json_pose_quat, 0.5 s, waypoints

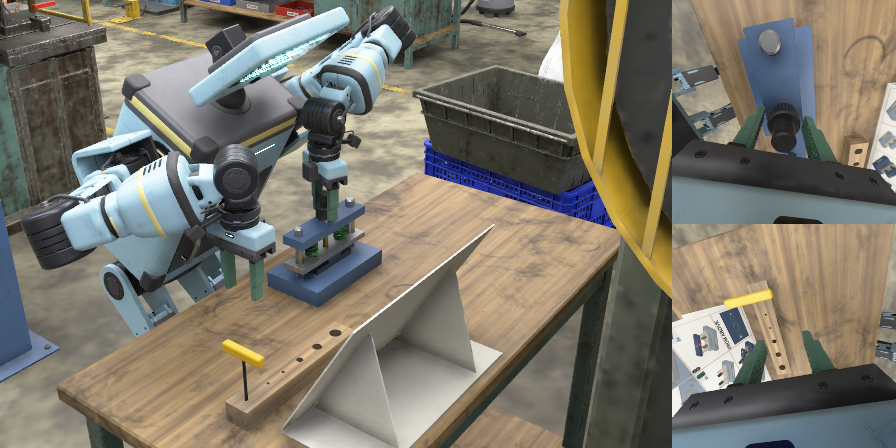R 466 -371 217, 0 0 -100, -100 5 0, 50. L 347 31 163, 0 0 -100, 90 -43 0, 52. Base. Camera 1266 -1248 940, -51 73 -46, 82 57 -1
{"right": {"position": [0.466, -0.371, 0.217], "rotation": [0.003, 0.687, -0.726, 0.000], "gripper": 0.050}, "left": {"position": [0.347, 0.031, 0.163], "rotation": [0.001, 0.845, 0.534, 0.000], "gripper": 0.052}, "base": [0.000, 0.000, 0.000]}

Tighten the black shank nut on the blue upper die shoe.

{"left": {"position": [0.347, 0.032, 0.163], "rotation": [0.001, 0.846, 0.533, -0.001], "gripper": 0.000}}
